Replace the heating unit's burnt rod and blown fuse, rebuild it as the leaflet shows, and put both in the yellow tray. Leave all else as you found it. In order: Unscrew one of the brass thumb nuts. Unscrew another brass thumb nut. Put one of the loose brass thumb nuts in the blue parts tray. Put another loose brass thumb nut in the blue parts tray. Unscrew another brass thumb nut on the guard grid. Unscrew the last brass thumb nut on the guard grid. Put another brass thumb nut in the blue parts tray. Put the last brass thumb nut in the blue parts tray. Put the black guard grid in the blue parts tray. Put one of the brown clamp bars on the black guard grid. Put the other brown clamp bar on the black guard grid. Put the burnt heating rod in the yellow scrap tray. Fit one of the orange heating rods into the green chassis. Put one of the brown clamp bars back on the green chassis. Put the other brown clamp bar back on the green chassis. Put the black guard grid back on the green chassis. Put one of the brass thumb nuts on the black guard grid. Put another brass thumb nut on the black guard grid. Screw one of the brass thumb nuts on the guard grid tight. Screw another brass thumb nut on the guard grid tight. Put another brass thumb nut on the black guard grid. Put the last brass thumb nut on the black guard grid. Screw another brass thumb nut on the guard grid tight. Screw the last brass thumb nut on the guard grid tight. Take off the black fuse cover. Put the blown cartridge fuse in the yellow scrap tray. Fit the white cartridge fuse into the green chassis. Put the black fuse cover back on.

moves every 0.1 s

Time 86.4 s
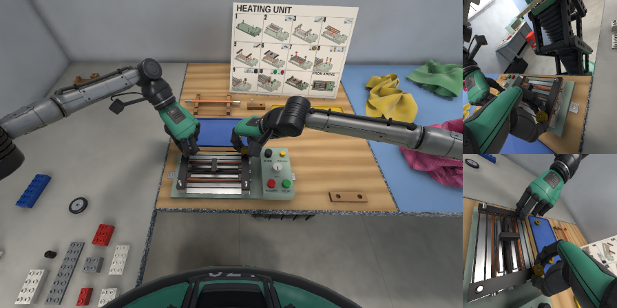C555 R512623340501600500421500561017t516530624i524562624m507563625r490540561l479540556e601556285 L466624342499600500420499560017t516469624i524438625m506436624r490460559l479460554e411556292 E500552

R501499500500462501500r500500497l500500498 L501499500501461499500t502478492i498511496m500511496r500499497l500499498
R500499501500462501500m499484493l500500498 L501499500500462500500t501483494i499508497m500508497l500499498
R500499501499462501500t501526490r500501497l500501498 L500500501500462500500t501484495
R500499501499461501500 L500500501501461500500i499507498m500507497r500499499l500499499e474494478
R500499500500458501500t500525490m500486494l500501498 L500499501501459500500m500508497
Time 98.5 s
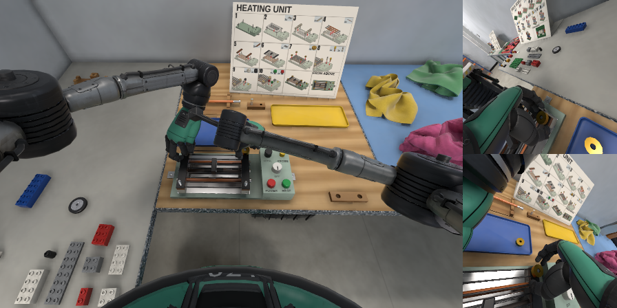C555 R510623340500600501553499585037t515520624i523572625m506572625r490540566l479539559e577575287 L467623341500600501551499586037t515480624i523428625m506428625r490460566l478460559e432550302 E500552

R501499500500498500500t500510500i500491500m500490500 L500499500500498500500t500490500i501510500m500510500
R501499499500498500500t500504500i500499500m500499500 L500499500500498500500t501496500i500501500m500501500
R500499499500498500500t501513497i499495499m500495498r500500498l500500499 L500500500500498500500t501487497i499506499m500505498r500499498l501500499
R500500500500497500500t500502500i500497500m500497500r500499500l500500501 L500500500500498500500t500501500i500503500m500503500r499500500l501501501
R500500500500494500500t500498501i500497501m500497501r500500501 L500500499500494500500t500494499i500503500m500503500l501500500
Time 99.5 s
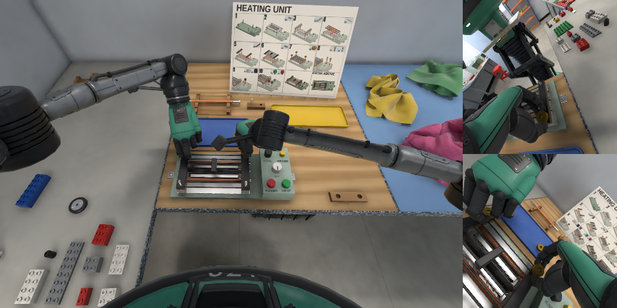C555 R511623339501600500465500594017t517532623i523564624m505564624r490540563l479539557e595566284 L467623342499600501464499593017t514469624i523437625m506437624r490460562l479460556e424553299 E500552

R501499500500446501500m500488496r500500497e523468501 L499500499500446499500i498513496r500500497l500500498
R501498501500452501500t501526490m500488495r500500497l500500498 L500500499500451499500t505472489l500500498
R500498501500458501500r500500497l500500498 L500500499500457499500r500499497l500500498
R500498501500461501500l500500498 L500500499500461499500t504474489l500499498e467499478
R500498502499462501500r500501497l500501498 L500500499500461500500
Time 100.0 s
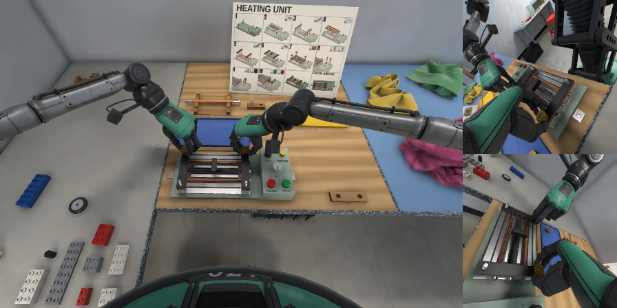C555 R512623340501600500407500537017t517532623i524564624m506564624r490540559l479540554e600554286 L466623342499600500407499535017t515469623i524436625m505437624r490459558l479459553e403555288 E500552

R500498502499461501500 L500500500500461500500t503475490m501510495r500499498l500499498
R499498501500459501500 L500500500501460499500
R499498501500458501500r499501499l500501498 L500500500501458500500
R499498501499458501500 L500501500500458500500r499499499
R498498500499459501500 L500501500500459500500
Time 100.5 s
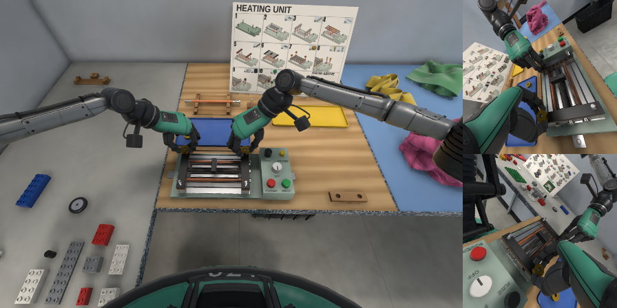C555 R512623341499600500407499462017t517532623i524563624m506564624r490541557l478541551e589557293 L466623342499600499408498460017t515469623i524436625m506437624r490458556l478459551e390552276 E500552

R498498500500460500500t500525490r500501499e463497518 L500501499500461500500
R498498500500460500500 L501501499501462500500t504474490i498514495m499511496r500499500e495511486
R498498500499458500500 L501501499500459500500e501530483
R498498499499454500500e451491514 L500501500500454500500e509538486
R498499499500450500500 L500501501501450501500
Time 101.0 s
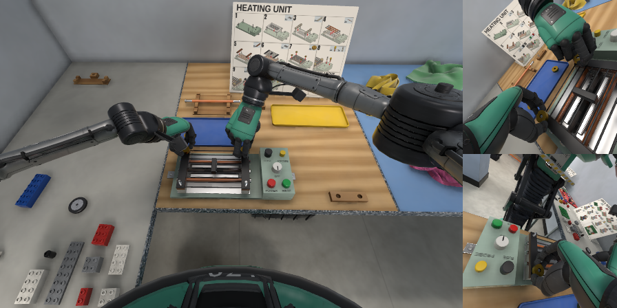C555 R512623342499600499463499407017t517532623i524563624m506564624r490542556l478541551e567554301 L466623341500600498464499407017t515469623i524437625m505437624r490457556l478459551e389561268 E500552

R498499499500447499500 L500501501501446501500
R498498499500445499500e454490503 L500501501500444501500
R498498499500444499500 L499500501500444501500
R498498499499456499500 L499500501500457501500
R499499498499478499500 L499500500500478502500t504475490i497512496m500509496
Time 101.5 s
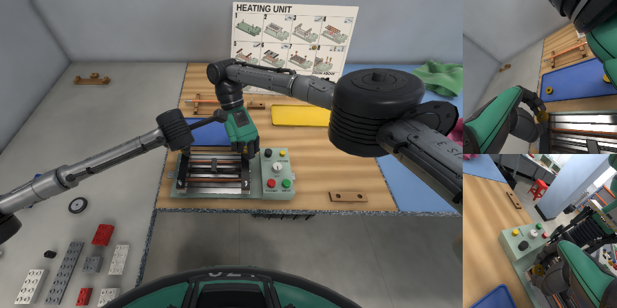C555 R510623342500600499545500411017t517532623i524563624m506564624r490542556l478541551e547550303 L467623341502600500546499411017t515469624i524437625m505438624r490457556l478459551e404576273 E500552

Rt499526489i498489497r500501499
Lt504476491m500508497
Lt503475491
Rt499514496i499495498m500494498 Lt501487496i499506498m500504498
R499498498500501500500t501500500i500500499m500499500r500499500 L498500500499501500500t499500500i501500500m500501500
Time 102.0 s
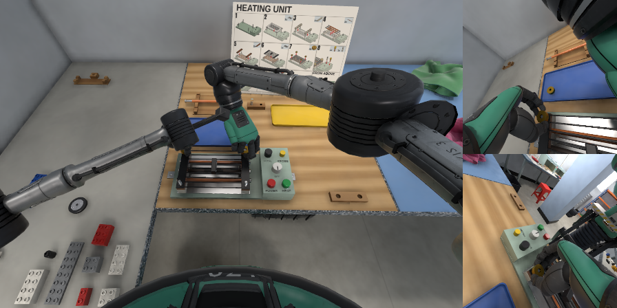C555 R510622342500600499550499413018t517531624i523563624m506564624r490543556l478541551e547550303 L467623341501600500551500414018t515470624i524436625m505438624r490457556l478459551e406577274 E500552

R499498498500503500500t500499500i500501500m500501500 L499500500499503500500t500501500i500499500m500499500
R499499499500504500500t500499500i500502500m500502500 L499501500499504501500t500501500i500498500m500498500
R500499499500516500500t499499499i500502500m500502499 L499501500500516501500t500501500i499498500m500497500
R500499499500536500500t500499500i500503500m500503500e513503500 L499501499500537500500t500502500i500497500m500497500e470480489
R500500500500550500500t499493500i500507501m500506501r500498502l500500502 L499500499499551500500t500507499i500493500m500493500r500502503l500500502
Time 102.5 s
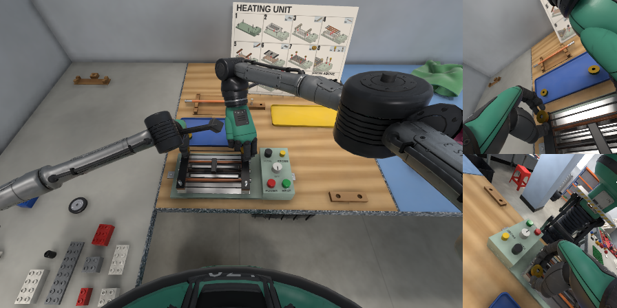C555 R511622342500600500513500401025t517527624i523567624m506567624r490542556l478541551e550551303 L466624341500600499515499401025t515474624i524433625m505434624r490457556l478459551e400573271 E500552

R500500500500555500500t498492500r500499506l500499503 L500499499499555500500t500508500i500494500m501493501r500503504l500501503
R501500500499553501500t498494500m501504501r500499505l501498506e549507496 L500499499500553499500t500505500r500502506l501502506
R502499500500548501500l500499504 L500499500500548499500e482471500
R501499500500544501500i500501500r500500502l500500502 L500499501500544499500l500500503
R500499500500542501500m500501500r500500502l500500502 L499498501500542499500m500499500r500500502l500500502
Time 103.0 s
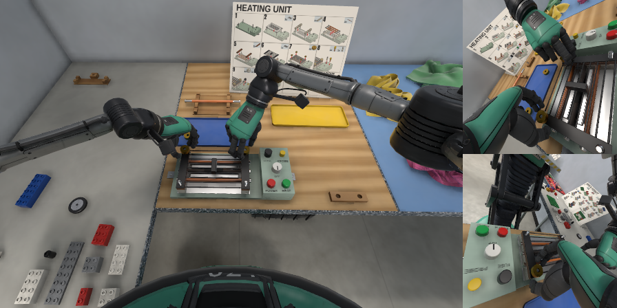C555 R512622341500600499429500429037t515520624i523572625m506572625r490540562l478540556e573554300 L466624341498600499430498428037t515480624i524428625m506428625r490460563l478460557e388558269 E500552

R500500499500541501500 L499499500500541499500r500500502l500500502
R500500499500542501500r500500502e540499483 L499499501499542499500r500500502l501501502
R500500499500545501500r500500502l500500502 L500499501499545499500r500500502
R500500500501547500500r500500502 L501498501500547498500
R500500500501544500500r500500502 L502499500499544499500
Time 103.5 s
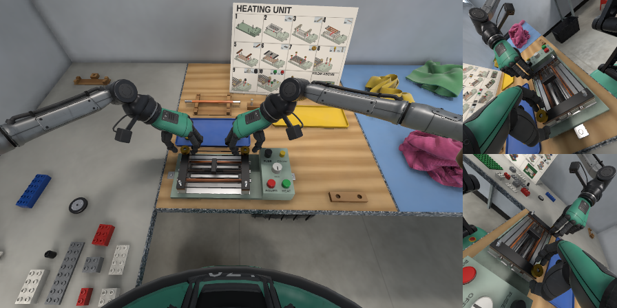C555 R512623341500600500400500496038t515520624i523573625m506573625r490540565l478540559e594554291 L466624342499600500400499494037t515480624i524428625m506427625r490460565l479461559e394558277 E500552

R500499500501539501500 L501499500499540499500
R500500499500537501500 L500499500500538500500
R499500498500537501500l501499500e510507489 L500499500500538500500
R499499498500538500500 L501499500499539500500
R500500499500541500500 L501500499499540501500e533492525
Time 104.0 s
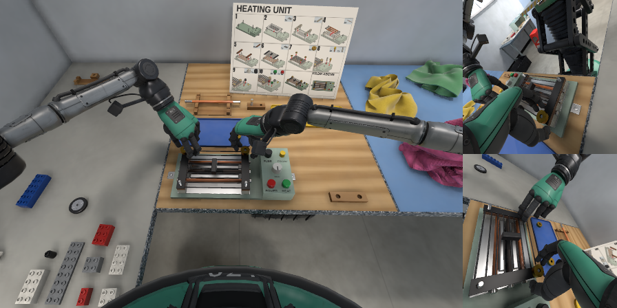C555 R512623340500600500422500563038t515520624i523573625m506573625r490540566l479539560e601554285 L467624342500600501422500562037t515480624i524428625m506427625r490460566l479461559e410560290 E500552

R500500501501546500500 L500500499500545501500
R499500500501551500500 L500499500500551501500e539489522
R499499500501554499500 L500499500500554501500
R500499500500555499500 L500499501500555501500
R500499500500556499500 L500499500500555501500e525488510
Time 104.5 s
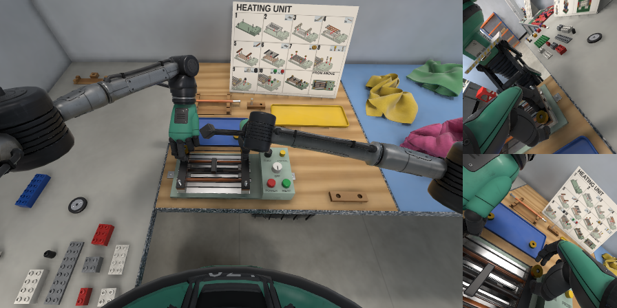C555 R510622340499600501516500599038t515520624i523573625m506573625r490540566l479539560e590567286 L467623341501600501515499599037t515480624i524428625m506427625r490460566l479461559e428554300 E500552

R499500499500552499500 L500499499500552501500e515482509
R499500499500532498500 L500499500500533502500
R500501498499512498500 L500499500
hold
R500500499 L500499499500500500500
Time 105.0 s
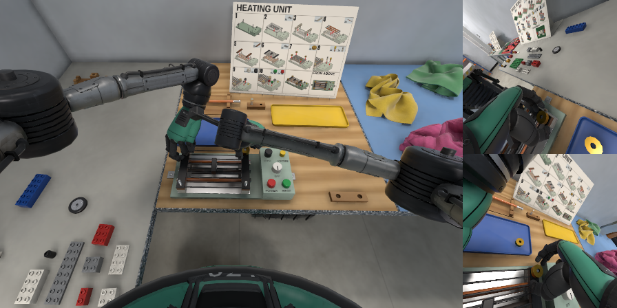C555 R510622340500600501553499585038t515520624i523573625m506573625r490540566l479539560e578573288 L467623341500600500552500586037t515480624i524428625m506427625r490460566l479461559e432550302 E500552

hold
L500500500
hold
Rt500502500i500498500m500498500 L500500500t500498500i500502500m500503500
R500500500500499500500t500508500i500492500m500492500 L500500500500499500500t500493500i500507500m500508500
R500499500500498500500t500506500i500495500m500495500 L500499500500498500500t500495500i500505500m500505500
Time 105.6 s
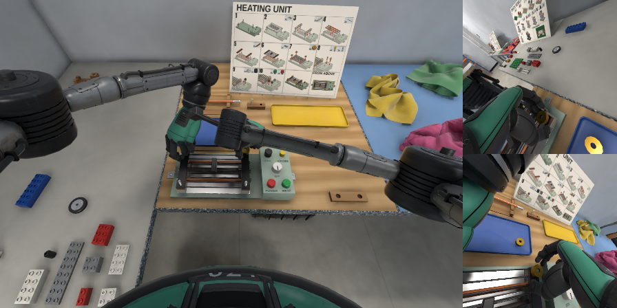C555 R510622340500600500553499585033t515522624i523570625m506570625r490540566l479539560e578573288 L467623341500600500551500586032t515478624i524430625m506430625r490460566l479461559e432550302 E500552

R500499500500498500500t500508499i500497499m500497499r500500499l500501499 L500499500500497500500t500492499m500503499r500500499l500500499
R501500500500498500500t500499500i500498500m500498500r499500500l500501500 Lt500501500m500502500r500500501l500500501
R501500500500497500500t500502500i500496500m500496500 L499500500500498500500t500498500i500504500m500504500l500500501
R500499500500494500500t500497501i500497501r500500501l500500501 L500500500500494500500t500503501r500500501
R500499500500476500500t500503500i500499500m500499500e522489497 L500500500500475500500i500504500
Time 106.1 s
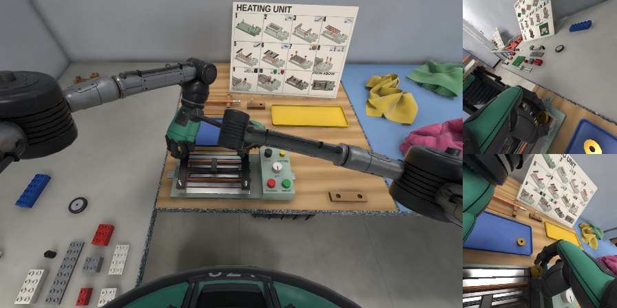C555 R510622340500600500547499588023t515527624i524564625m506564625r490540566l479540560e579572288 L467623342500600500546500589023t515474624i524436625m506436625r490460566l479461560e432550302 E500552

R500500500500456500500t501515496i499494498m500494497r500500498l500500498 L500500500500456500500t500493498i500502499m500504498r500500499l500500499
R500500499500446500500t502526491i498489496m499489495r500500497 L500500500500447500500t502480494i499507497m500509496r500500497l501500497
R501500499500444501500t502529489i498488495m499488494l501500497e540475490 L500500500500445500500t503470489i498512496m500514494e468506489
R501500500500444501500i498486495m499486494r500500497l501501497 L500500500500445500500i498512496r500500497l501499497
R501500500500446501500r500500497e522469500 L500499500501446500500i498513496m499514494r500500497l501500497
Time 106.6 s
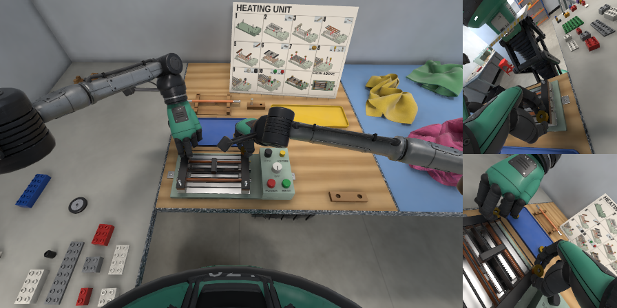C555 R511622339501600500456500590017t517530623i523562624m505563624r490540563l479540557e598560284 L467623342499600500455499589018t515470623i524437624m507437624r490460563l479461557e420554297 E500552

R502500500500452501500m500487495r500500497l500500498 L499499500501452499500r500500497
R502500501500459501500r500500497l500500498 L499500500500459499500r500500497l500500498
R502500501500463501500 L499500500500463499500i498514495r500500497l500500498e468499479
R501500501500463501500t500527490r500501497l500501498 L500500500501463500500
R501500501499462500500 L499500500501462500500r500499497l500499498
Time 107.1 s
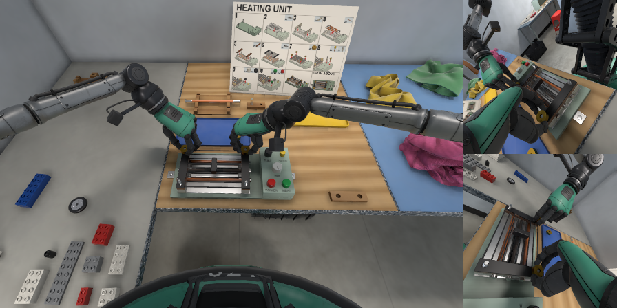C555 R512622340500600501405499532017t517531623i523562625m505563624r490540559l478541553e600551288 L466623342499600499405499530017t515470623i524437625m505438624r490460559l479461554e401555286 E500552

R501500501499461500500 L499500500501462499500
R500500501500460501500m500486494r500501498l500501498 L499500500501460500500
R500500501500458501500t499525490 L499501500501458501500i497514495r499499499l500499499e479488481
R499500501499458500500t499524491i499487496m500487495r500501499 L499501500501459500500
R499500501499460500500 L499501500500461500500e489498486
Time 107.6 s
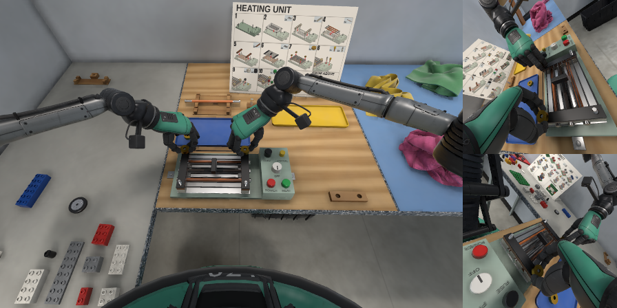C555 R512622341499600500409499458017t517531624i523562625m506563625r490542556l478542551e586555295 L466623342499600499410499456017t515470623i524437625m505438624r490459557l478459552e389551275 E500552

R499500501500461500500t499523491i499489496m500488495r499501500 L500501500500462500500m500513495r500498499l500499499e494512485
R499500501500459499500t498522492 L500501499500460500500e500525484
R499500500500455499500t498520493i498490497m500489496 L500501499500456500500e507535485
R499500500500451499500t498519493i498491497e447489512 L500501500500451500500
R499501500500447499500 L500501500501447501500
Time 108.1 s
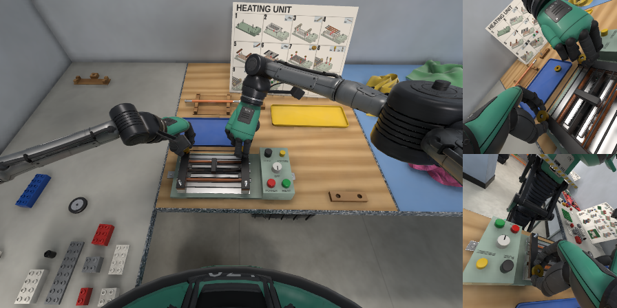C555 R512622342499600500468499405018t516530624i524562625m507563625r490543556l478542551e563552303 L466623341501600498469499405017t515470623i524437625m506438625r490457556l478458551e390563268 E500552

R498501500500445499500 L500501501501445501500
R498500500499444499500t500522492m499488495e461492500 L500501501500444501500
R499500500499453499500t500524491i498490497 L500500501499453501500t504475491i498513496m500511495
R499501500499474499500m499488495 L500500500499474501500
Lt504475491i498511496m500509496
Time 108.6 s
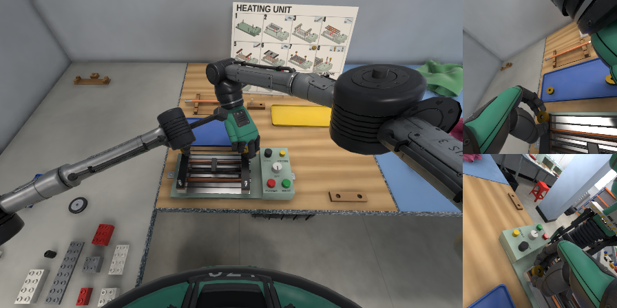C555 R511622342500600499549499413017t515530624i523561625m506563625r489543556l478542551e547549303 L466623341502600500551499414017t515471624i524438625m506439624r490457556l478458551e405576273 E500552

Lt504477492
L500501500500500501500t503478493i498510497m499508497
Lt503484496i498507498m499505498
Lt503484495
Rt500514496i499494498m500493497 Lt502490498i499505499m500503499
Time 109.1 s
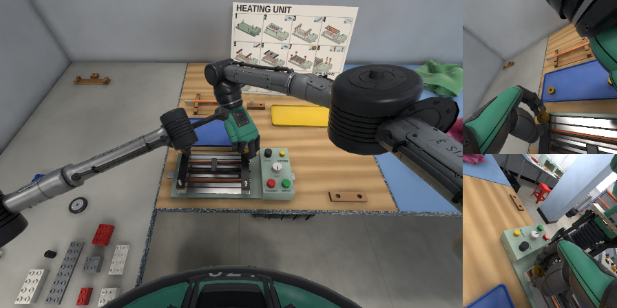C555 R511622342500600499550499413017t515530624i523561625m506563625r489543556l478542551e546549303 L466623341501600500551500414018t515471624i524437625m505439625r490457556l478458551e406577274 E500552

R499500499500501500500t500502500i500499500m500499500 L500501500499501500500t500498500i500501500m501501500
R499500499500502500500t500499500i500501500m500501500 L500501500499503500500t500501500i501500500m501500500
R499501499500503500500t500499500i500502500m500502500 L500501500500504500500t500501500i500499500m500499500
R499501499500512500500t500499500i500502500m500502500 L500501500500512500500t500501500i500498500m500498500
R500500500500532500500t500498500i500502500m500502500 L500501500500532500500t500502500i500497500m500497500
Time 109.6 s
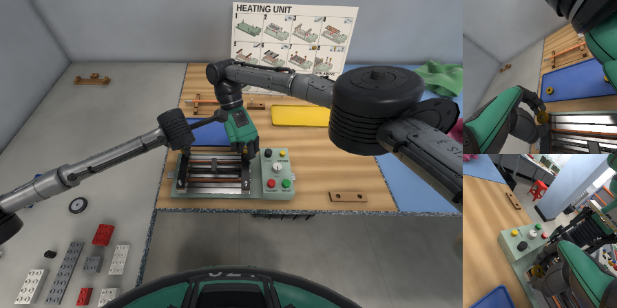C555 R510622342500600499542499409023t516527624i523564625m507565625r489543556l478542551e547550303 L466623341500600499543499410022t515474624i524436625m506437625r490457556l478458551e404576273 E500552

R501499500500548500500t499493500i500508500m500507500r500499502l500499502e526505501 L500500499500549500500t500507500i500492500m500490500r500502502l500501502
R501499500500554500500i500509500r501497503l500499503 L500499499500555500500m500490500r500501504l500501503
R500500500500554500500m500505500r500498506l501498506 L500499499500554499500t500504500m500493500r500502507l501502506
R501500500500549501500i500502500r500499504l501499504e550504493 L500498499500549499500l501501504e481469499
R501499500500544501500r500500503l500500502 L500498500500544499500r500500504l500500503
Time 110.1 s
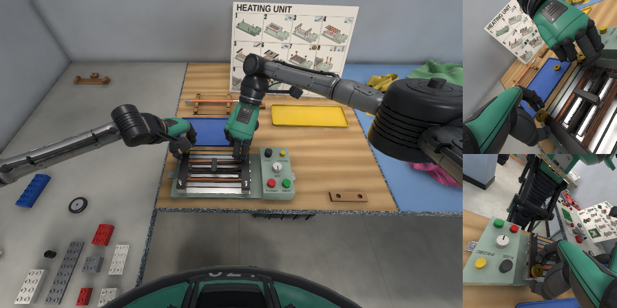C555 R511622342500600499451499413037t515521624i524573625m507572625r490540562l478540556e567553302 L466624341498600499452498412037t515480624i524428625m506427625r490459562l478460556e389562268 E500552

R501499500500542501500r500500502l500500502 L499498501500542499500t500499500r500500502l500500502
R500500500501542501500r500500502 L499500501500541499500r500500502
R500500500501542500500r500500502e542498484 L499499501500541499500
R501499500500544501500r500500502l500500501 L500499500499544499500r500500502l501500501
R501500500500546501500r500500502 L501499500499547499500
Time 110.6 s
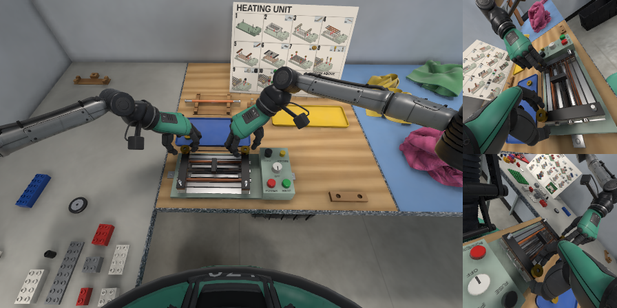C555 R512622341500600499403500475038t515520624i524573625m507573625r490540565l478540558e590553294 L466624341498600500404498472037t515479624i524428625m506427625r490459565l478460558e391558274 E500552

R501500499501544500500 L502498500500545499500r500501501
R500499499501539500500l501499501e521485490 L501498500499540499500l500501501
R500499499501536501500 L500499500499537499500
R499500499500536501500e512502490 L501499500499536500500
R499500498500537500500e508517488 L501499500500537501500
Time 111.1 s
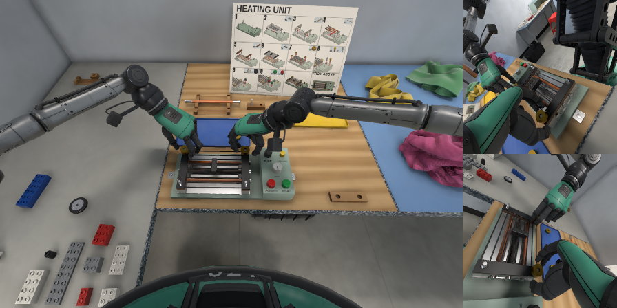C555 R512623340500600500412500547038t515520624i524573625m507573625r490540566l479539559e600549288 L466624342500600500411500546037t515479624i524428625m506427625r490460566l479461559e405560286 E500552

R500500500500538500500 L501499500500538501500
R500499501501543500500 L501499500500543501500e535489525
R500500500501549500500 L501500500500549501500
R500499500501553500500 L500499500500552501500
R500499501500555499500e467523510 L500499500499554501500
